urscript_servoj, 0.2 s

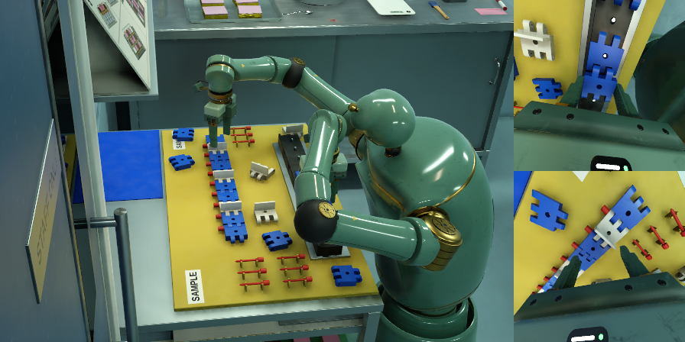R joints 139 54 -97 89 -122 132 22, 579 -330 85, 0 2 -100, -55 -84 -1, 72. L joints 131 11 -71 118 -105 124 -21, 360 3 89, -1 0 -100, -100 1 1, 54. Torso joints 106. Base. Camera 766 1327 1083, -15 -82 -56, -99 15 4
servoj([2.4233, 0.9401, -1.6842, 1.5608, -2.1230, 2.3074, 0.3817]) # right
rq_move(87) # right
servoj([2.2949, 0.1893, -1.2346, 2.0531, -1.8377, 2.1663, -0.3719]) # left
rq_move(129) # left
set_torso([0.106])
set_base([0.000, 0.000, 0.0000])

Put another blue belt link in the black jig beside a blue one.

servoj([2.4460, 0.8862, -1.7901, 1.2929, -2.1333, 2.2725, -0.0098]) # right
servoj([2.2912, 0.1905, -1.2362, 2.0557, -1.8392, 2.1640, -0.3706]) # left
rq_move(158) # left
set_base([0.000, 0.000, -0.0001])
